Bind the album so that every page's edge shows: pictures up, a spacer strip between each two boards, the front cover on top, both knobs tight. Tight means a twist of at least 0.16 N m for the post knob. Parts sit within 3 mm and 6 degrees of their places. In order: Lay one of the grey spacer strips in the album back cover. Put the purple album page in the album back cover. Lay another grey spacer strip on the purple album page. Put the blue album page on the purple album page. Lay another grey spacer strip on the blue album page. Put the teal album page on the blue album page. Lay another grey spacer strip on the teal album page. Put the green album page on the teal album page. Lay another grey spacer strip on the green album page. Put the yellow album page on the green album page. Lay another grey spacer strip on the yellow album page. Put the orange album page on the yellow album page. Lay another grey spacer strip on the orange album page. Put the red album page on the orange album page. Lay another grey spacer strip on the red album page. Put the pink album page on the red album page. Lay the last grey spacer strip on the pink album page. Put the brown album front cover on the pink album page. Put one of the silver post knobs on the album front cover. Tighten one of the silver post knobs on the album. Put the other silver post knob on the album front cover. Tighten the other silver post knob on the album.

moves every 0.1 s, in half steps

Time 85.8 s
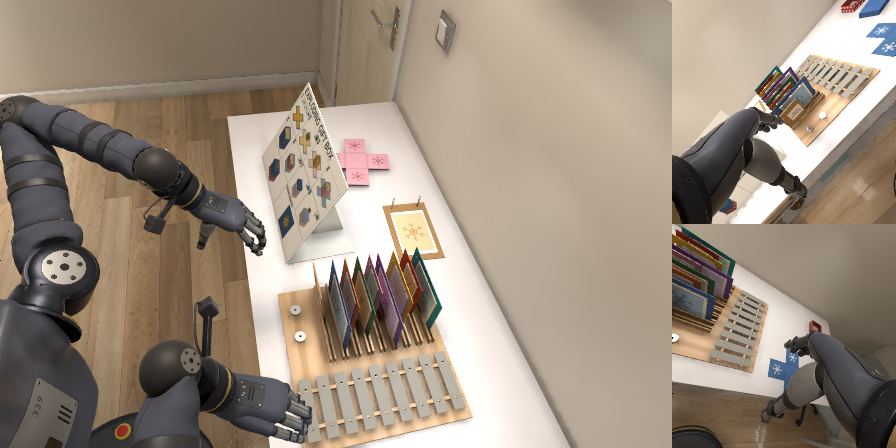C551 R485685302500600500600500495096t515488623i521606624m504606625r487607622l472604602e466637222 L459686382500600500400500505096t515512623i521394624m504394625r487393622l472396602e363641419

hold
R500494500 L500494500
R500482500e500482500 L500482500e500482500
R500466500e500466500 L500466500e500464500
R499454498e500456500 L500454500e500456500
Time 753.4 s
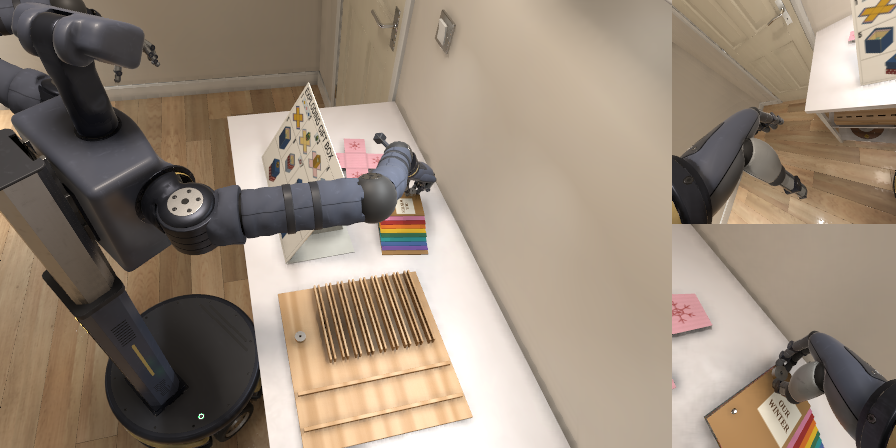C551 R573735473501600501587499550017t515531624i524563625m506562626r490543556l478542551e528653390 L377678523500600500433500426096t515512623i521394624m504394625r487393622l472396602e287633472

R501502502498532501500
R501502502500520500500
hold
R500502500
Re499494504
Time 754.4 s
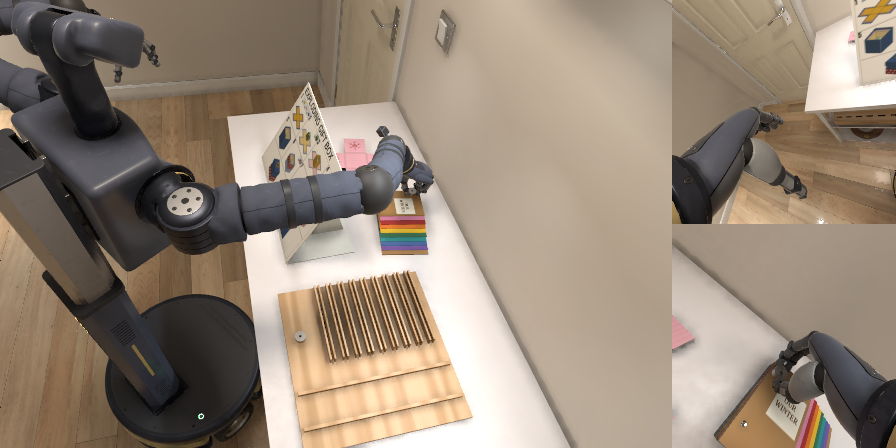C551 R573735473501600500596499527017t515531624i524563625m506562626r490543556l478542551e527653395 L377678523500600500433500426096t515512623i521394624m504394625r487393622l472396602e287633472

R500502500500534500500
R500502500499534502500
R500502500499534502500
R500502500500534500500e489502534
R500502500500530500500 Le500504500
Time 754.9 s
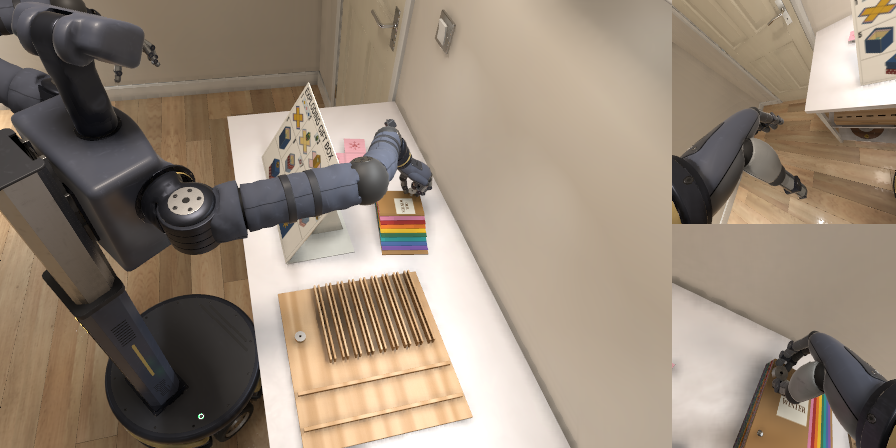C551 R573735473500600500600500496017t515531624i524563625m506562626r490543556l478542551e525654403 L377678523500600500433500426096t515512623i521394624m504394625r487393622l472396602e287633472

R500500500500520500500
hold
Rt501509498i499496500m501495498
Rt501511497i499495499m500494498
Rt501512496i499494498m500494497
Rt501510498i499495499m500495498
Rt500503500i500499500m500498500
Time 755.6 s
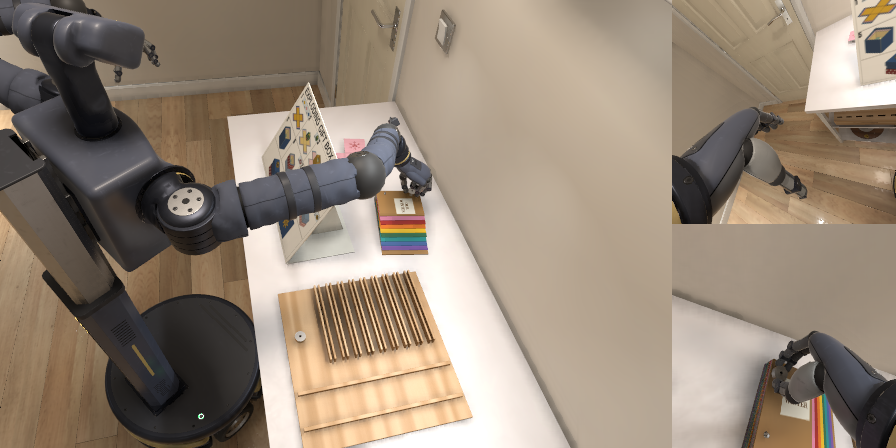C551 R573734473500600500599500487018t515530624i524563625m506563626r490543556l478542551e524654405 L377678523500600500433500426096t515512623i521394624m504394625r487393622l472396602e287633472

Rt500499500i500501500m500501500
Rt500498500i500503500m500502500
Rt500497500i500504500m500503500
Rt500496500i500504500m500504500
Rt500491500i500508500m500511500r500498504l500499503
Rm500509500r500499503
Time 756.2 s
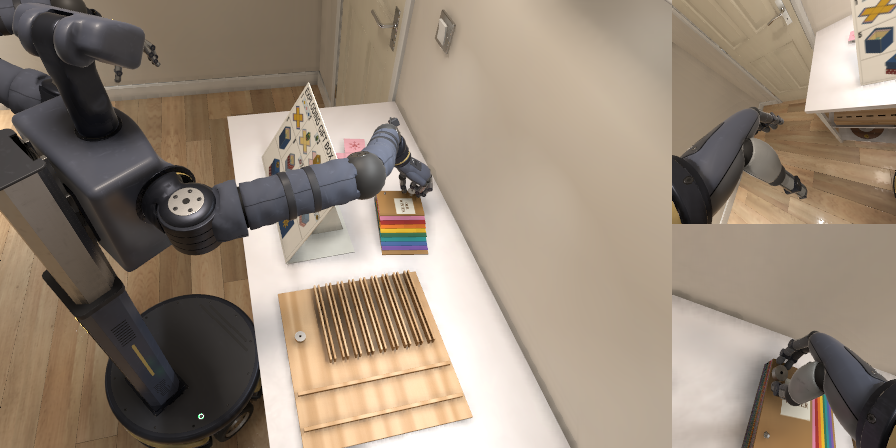C551 R573735473500600500599500487030t515524625i524569625m506569626r490542556l478541551e524654405 L377678523500600500433500426096t515512623i521394624m504394625r487393622l472396602e287633472

Rr500498507l501498506
Rr500499504l500499503
Rm500500499
Rr500500502l500500502
R500500500500498500500
R500500500500484500500r500500502
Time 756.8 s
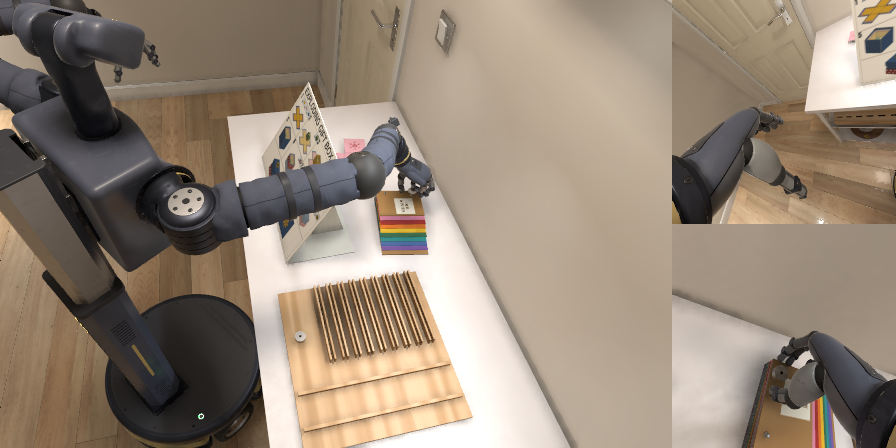C551 R573735473500600500599500487040t515519624i524574625m506575625r490540564l478539557e524654405 L377678523500600500433500426096t515512623i521394624m504394625r487393622l472396602e287633472

R502498499500470500500r500500502l500500502
R502496499500462500500
R499498498500462500500
R499500498500462500500
R498500501500462500500
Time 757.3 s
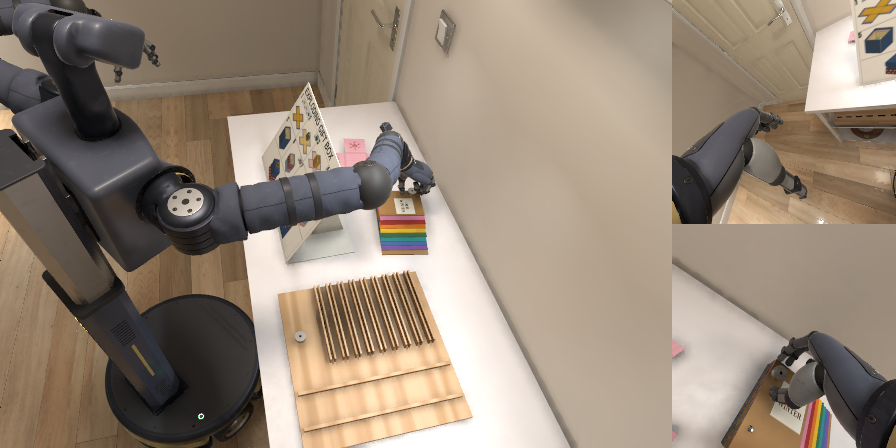C551 R573734473500600500598500519041t515519624i524574625m506575625r490540566l478539559e527653397 L377678523500600500433500426096t515512623i521394624m504394625r487393622l472396602e287633472

R500500500500462500500
R499500498500462500500e507498473
R499500498502462499500 Le500500500
R500500500502462499500e503498476
R499502498501462502500
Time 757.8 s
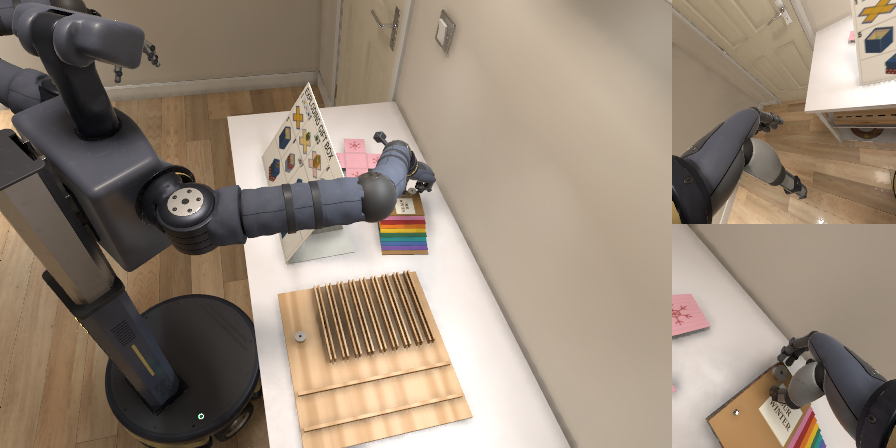C551 R573735473500600500585500552041t515519624i524574625m506575625r490540566l478539559e528653390 L377678523500600500433500426096t515512623i521394624m504394625r487393622l472396602e287634472

R501496502500462500500
R502500499500462500500
R501500498500462500500
R501500498500462500500
R500500500500462500500
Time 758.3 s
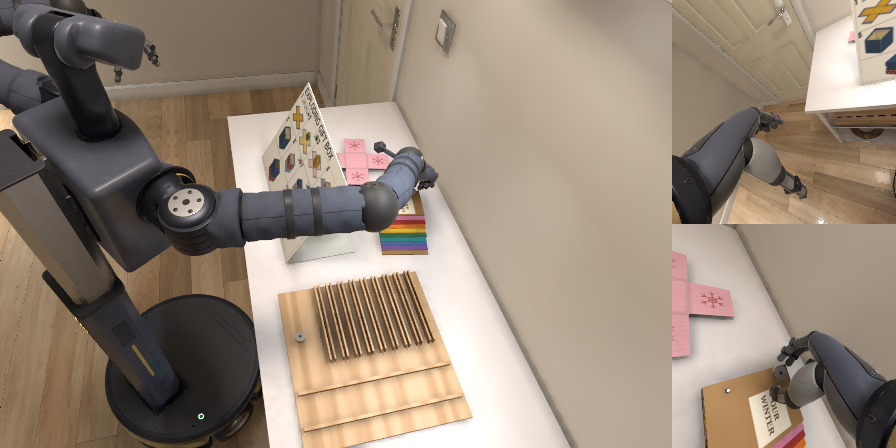C551 R573734473500600500562500579041t515519624i524574625m506575625r490540566l478539559e529656385 L377678523500600500433500426096t515512623i521394624m504394625r487393622l472396602e287634472

R500500500500462500500
R500500500500462500500
R501500498500460500500
R501500498500460500500
R500500500500462500500
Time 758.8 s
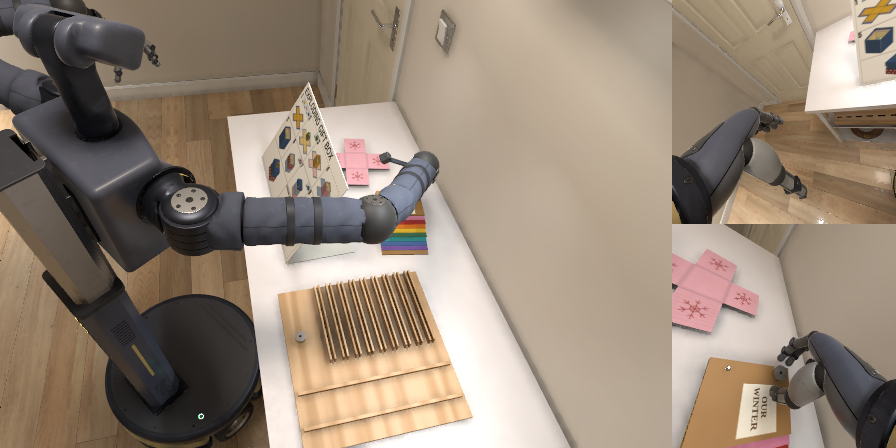C551 R573734473500600500531500595041t515519624i524574625m506575625r490540566l478539559e529663384 L377678523500600500433500426096t515512623i521394624m504394625r487393622l472396602e287634472

R499500502500462500500
R500500500500460500500e494518523
R500500500500460500500
R500500500500462500500
R500502500500462500500
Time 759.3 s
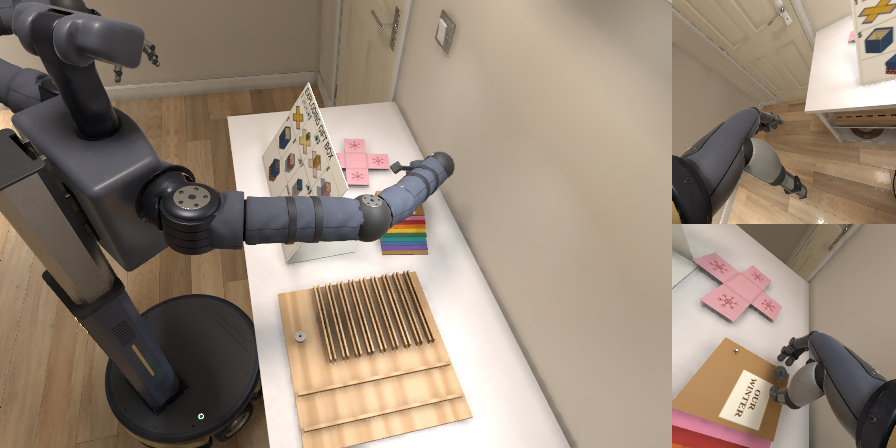C551 R573734473500600500495500600041t515519624i524574625m506575625r490540566l478539559e527669390 L377678523500600500433500426096t515512623i521394624m504394625r487393622l472396602e287633472

R502500499500462500500
R500500500500464500500
R498500501500478500500
R500498500500492500500
hold
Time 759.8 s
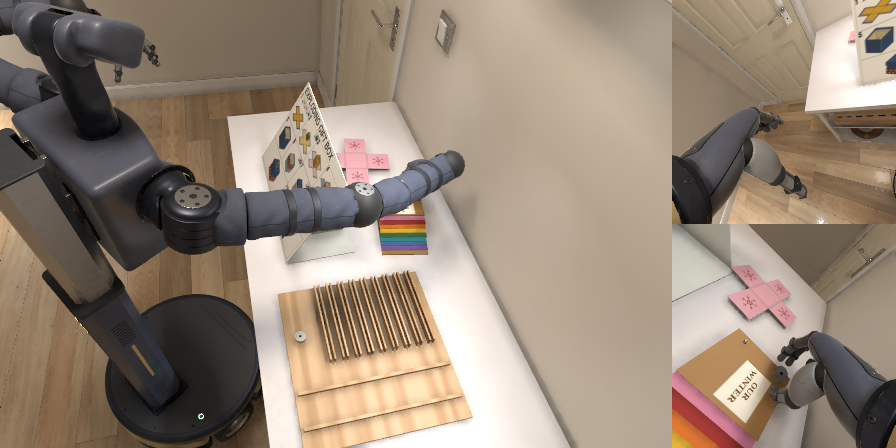C551 R573734473500600500472500596041t515519624i524574625m506575625r490540566l478539559e524671401 L377678523500600500433500426096t515512623i521394624m504394625r487393622l472396602e287633472

hold
R500500500
hold
hold
hold
R500502500t500505500i499495500m500496500
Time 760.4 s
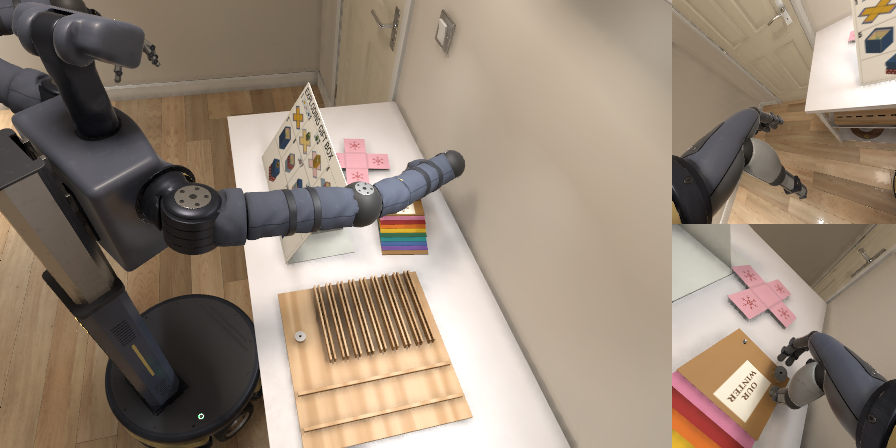C551 R573734473500600500472500596041t515519624i524574625m506575625r490540566l478539559e524671401 L377678523500600500433500426096t515512623i521394624m504394625r487393622l472396602e287633472

hold
Rt500505500i500494500m500496500
Rt500505500i500495500m500496500
R500500500t500504500i500495500m500496500
Rt500504500i500494500m500496500
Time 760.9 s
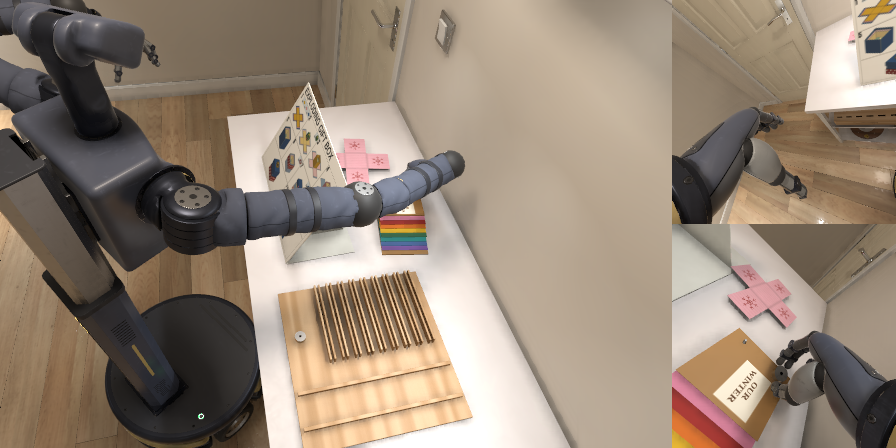C551 R573734473500600500472500596026t515526625i524566626m506568625r490540566l478539559e524672401 L377678523500600500433500426096t515512623i521394624m504394625r487393622l472396602e287633472

Rt500505500i500494500m500496500
Rt500505500i500494500m501496500
Rt500500499i500500499m501496500
Rt500499499m500496500
Rt500503499i500498499m500501500
